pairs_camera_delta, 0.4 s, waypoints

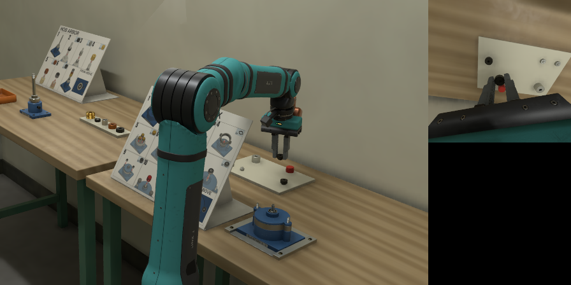R 198 35 1746, 1 92 40, -91 -16 38, 21. Base. Camera 696, 5 -94 -33

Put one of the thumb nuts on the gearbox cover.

position x=+21 y=+26 z=-169 rotation rx=+6.0 ry=+3.8 rz=-5.2 grip=-8 | base forward=+0 left=+0 turn_left=+0.0
